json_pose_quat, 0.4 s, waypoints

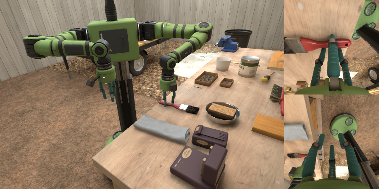R 417 -39 132, 0 0 -100, -15 -99 0, 43. L 349 254 15, 0 0 -100, -22 -97 0, 40. Camera 1127 65 529, -87 6 -50, 11 99 -8
{"right": {"position": [0.417, -0.039, 0.132], "rotation": [0.001, -0.997, 0.076, -0.001], "gripper": 0.043}, "left": {"position": [0.349, 0.254, 0.015], "rotation": [0.000, 0.994, -0.112, 0.001], "gripper": 0.040}}

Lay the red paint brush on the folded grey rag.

{"left": {"position": [0.349, 0.254, 0.027], "gripper": 0.025}}
